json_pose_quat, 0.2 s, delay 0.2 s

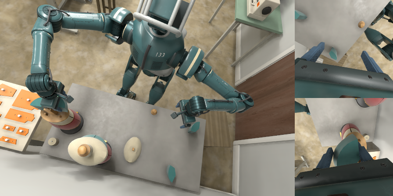R 531 -231 1092, 1 1 -100, 93 36 1, 64. L 280 310 1043, 0 0 -100, -80 -59 0, 106. Base. Camera 595 140 1835, -37 -4 -93, -47 87 15
{"right": {"position": [0.531, -0.231, 1.092], "rotation": [0.001, 0.564, 0.826, 0.004], "gripper": 0.064}, "left": {"position": [0.280, 0.310, 1.043], "rotation": [0.000, -0.893, 0.451, 0.000], "gripper": 0.106}, "base": [0.000, 0.000, 0.000]}

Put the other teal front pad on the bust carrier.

{"right": {"position": [0.535, -0.233, 1.087], "rotation": [0.002, 0.566, 0.824, 0.004], "gripper": 0.052}}
